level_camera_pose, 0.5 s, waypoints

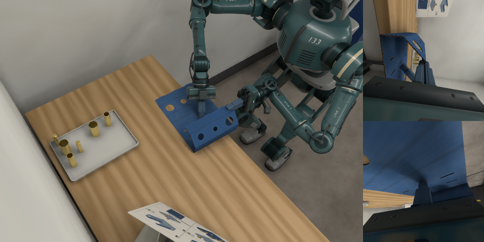R 128 1081 789, 7 77 -63, 99 3 14, 0. L 230 1014 780, -84 0 -55, -4 -100 6, 1. Base. Camera 1099, 3 82 58, 100 -4 0
R532770447507577437599503514000 L558754445416500445496400506001 B500500500

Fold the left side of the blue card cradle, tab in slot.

R532773448507579439599501513000 L556759447416500445467420550000
